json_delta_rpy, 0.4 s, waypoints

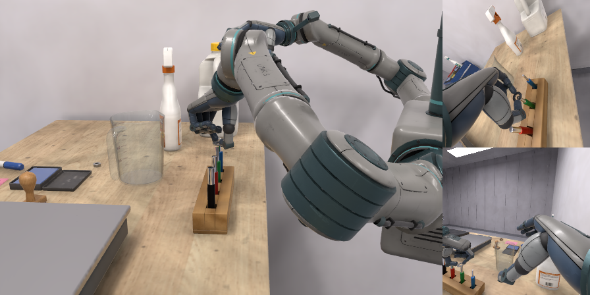R 493 -99 269, 9 79 -60, 80 30 52, 93, tips 15 -10 122, 21 103 119, 4 105 123, -13 105 119, -28 101 98. L 446 148 115, 3 -3 -100, -85 53 -4, 1, tips 17 -31 104, 19 -63 105, 7 -33 77, -8 -29 69, -17 -31 61. Camera 71 908 381, 41 -86 -30, -90 -43 0

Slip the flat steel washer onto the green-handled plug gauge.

{"right": {"position": {"x": 0.1, "y": 0.0, "z": 0.0}}, "left": {"position": {"x": 4.4, "y": 0.9, "z": -6.6}, "grip": 0.00, "thumb": {"thumb_x": -0.7, "thumb_y": -1.1, "thumb_z": -1.9}, "index": {"index_x": 0.6, "index_y": 4.6, "index_z": -2.5}, "middle": {"middle_x": 0.0, "middle_y": -0.1, "middle_z": -0.6}, "ring": {"ring_x": -0.2, "ring_y": 0.0, "ring_z": -1.2}, "little": {"little_x": 0.9, "little_y": -0.3, "little_z": 0.4}}}
